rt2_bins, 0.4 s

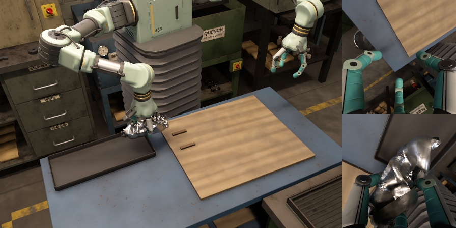R 415 -304 77, 0 0 -100, -99 17 0, 21, tips 0 -28 148, 6 13 141, -5 13 141. L 537 267 182, -5 -25 -97, -18 -95 26, 84, tips 0 50 147, 43 -25 147, -43 -25 147. Camera 1253 -711 921, -65 40 -64, 55 83 -4

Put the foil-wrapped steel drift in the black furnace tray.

0 120 89 128 129 128 129 243 128 128 128 128 128 128 128 128 128 128 128 128 128 128 128 105 128 128 128 128 128 128 128 128 128
